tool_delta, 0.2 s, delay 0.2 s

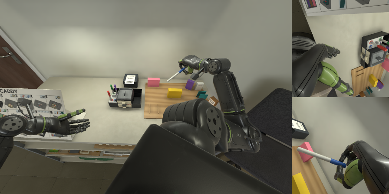R 226 357 560, -7 86 51, -53 -46 71, 2, tips 18 34 106, 19 57 108, 7 45 65, -10 42 58, -22 41 52. L -300 438 275, 83 20 52, 28 -96 -8, 96, tips 15 12 123, 21 -106 124, 4 -106 125, -13 -107 122, -28 -104 102. Base. Head -58 47. Camera 620, 0 73 68, 100 0 0

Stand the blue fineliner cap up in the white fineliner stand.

R554546510484495457498t500502499i501495496m500500499r500500499l500500499 L500500500t500500500i500500500m500500500 B500500500
